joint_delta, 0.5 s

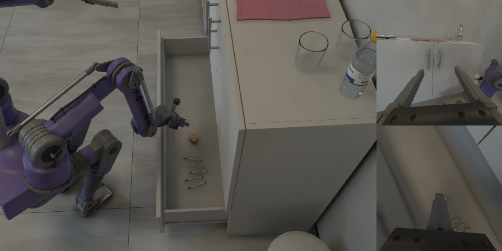R joints 6 66 161 4 44 157, 528 -241 132, 54 -3 -84, 22 -96 17, 0. L joints 9 -4 106 92 72 86, 480 22 750, 45 -89 -7, -88 -45 16, 80. Torso joints 5. Camera -182 -962 1626, 40 39 -83, 68 -74 -3

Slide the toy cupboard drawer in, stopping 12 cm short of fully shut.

R388387518297504518500
